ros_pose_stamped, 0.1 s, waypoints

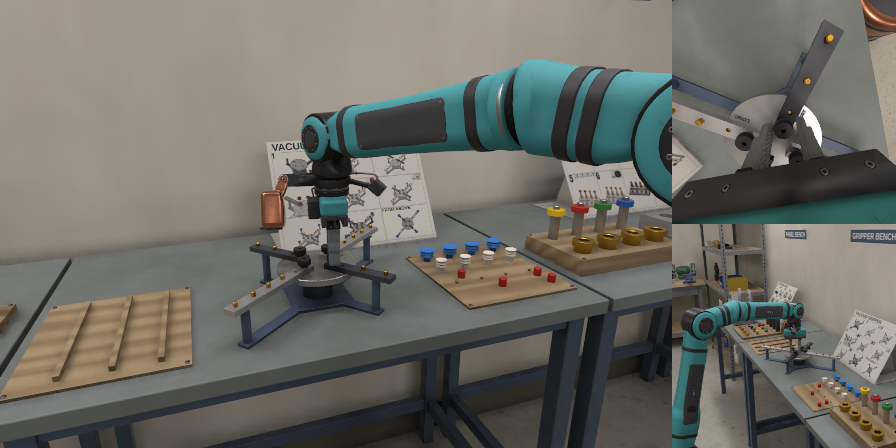R 732 196 92, 0 0 -100, -96 30 0, 33. Camera -25 487 412, 89 -35 -30, -37 -93 -2
pose: {position: {x: 0.7318, y: 0.1960, z: 0.0917}, orientation: {x: -0.594, y: 0.805, z: -0.001, w: 0.001}}
gripper: {position: 0.0332}

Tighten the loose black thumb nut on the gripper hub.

pose: {position: {x: 0.7320, y: 0.1967, z: 0.0917}, orientation: {x: -0.591, y: 0.807, z: -0.001, w: 0.000}}
gripper: {position: 0.0122}
